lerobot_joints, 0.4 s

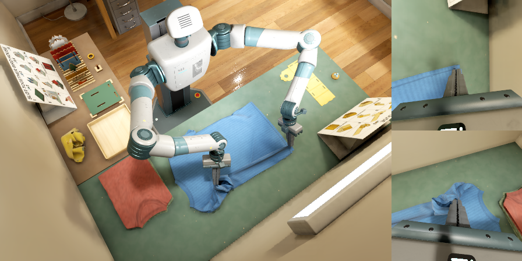R joints 119 27 -125 113 76 -73 116, 664 -199 130, 46 -27 -85, -51 -86 0, 3. L joints 107 46 -121 107 -114 55 -19, 715 282 57, 50 0 -87, 87 0 50, 2. Torso joints 607. Base. Camera 794 -418 1452, -29 20 -94, 55 83 1
{"right_j1.pos": 119.3, "right_j2.pos": 27.2, "right_j3.pos": -125.1, "right_j4.pos": 112.6, "right_j5.pos": 75.6, "right_j6.pos": -73.5, "right_j7.pos": 115.8, "right_grip.pos": 2, "left_j1.pos": 107.4, "left_j2.pos": 45.6, "left_j3.pos": -121.4, "left_j4.pos": 106.5, "left_j5.pos": -113.7, "left_j6.pos": 54.9, "left_j7.pos": -18.9, "left_grip.pos": 2, "t1.pos": 606.7, "forward.pos": 0.0, "left.pos": 0.0, "turn_left.pos": 0.0}

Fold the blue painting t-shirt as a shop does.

{"right_j1.pos": 116.1, "right_j2.pos": 27.9, "right_j3.pos": -126.0, "right_j4.pos": 120.3, "right_j5.pos": 69.9, "right_j6.pos": -75.1, "right_j7.pos": 124.7, "right_grip.pos": 1, "left_j1.pos": 106.2, "left_j2.pos": 46.4, "left_j3.pos": -121.7, "left_j4.pos": 109.2, "left_j5.pos": -117.0, "left_j6.pos": 55.3, "left_j7.pos": -15.9, "left_grip.pos": 1, "t1.pos": 608.9, "forward.pos": 0.0, "left.pos": 0.0, "turn_left.pos": 0.0}
